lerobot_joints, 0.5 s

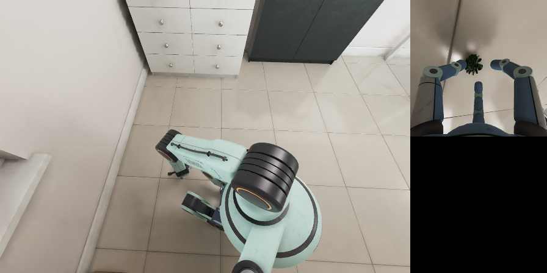R joints 3 104 66 34 -19 35, 366 -74 56, 20 -21 -96, 30 -92 26, 52, tips 0 -34 147, 29 17 146, -29 17 147. Torso joints 5. Base. Head -60 62. Camera 57 154 1235, 23 -41 -88, -87 -50 0
{"j1.pos": 2.8, "j2.pos": 103.6, "j3.pos": 66.3, "j4.pos": 34.4, "j5.pos": -19.1, "j6.pos": 34.6, "grip.pos": 36, "thumb_x.pos": 0.0, "thumb_y.pos": -33.8, "thumb_z.pos": 146.9, "index_x.pos": 29.1, "index_y.pos": 16.9, "index_z.pos": 146.3, "middle_x.pos": -29.3, "middle_y.pos": 16.7, "middle_z.pos": 146.6, "t1.pos": 5.5, "forward.pos": 0.0, "left.pos": 0.0, "turn_left.pos": 0.0, "pan.pos": -60.0, "tilt.pos": 62.0}

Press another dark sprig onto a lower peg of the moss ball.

{"j1.pos": 2.6, "j2.pos": 106.0, "j3.pos": 62.5, "j4.pos": 37.2, "j5.pos": -18.0, "j6.pos": 31.8, "grip.pos": 36, "thumb_x.pos": 0.0, "thumb_y.pos": -34.0, "thumb_z.pos": 146.9, "index_x.pos": 28.6, "index_y.pos": 16.7, "index_z.pos": 146.3, "middle_x.pos": -28.8, "middle_y.pos": 16.4, "middle_z.pos": 146.5, "t1.pos": 5.5, "forward.pos": 0.1, "left.pos": -0.1, "turn_left.pos": 0.0, "pan.pos": -59.9, "tilt.pos": 62.0}
